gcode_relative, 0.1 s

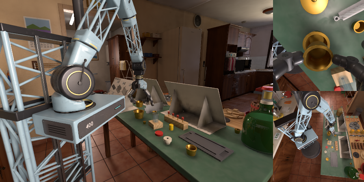R 161 495 921, 0 0 -100, 94 34 0, 52, tips 0 -39 165, 30 95 176, 0 36 163, -30 95 176. Base. Camera 492 -394 1210, -36 91 -21, 93 36 -3

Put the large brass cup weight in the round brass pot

G91 G1 X-1.2 Y0.1 Z-3.7 A-0.1 B-0.3 C-0.7 S37.1
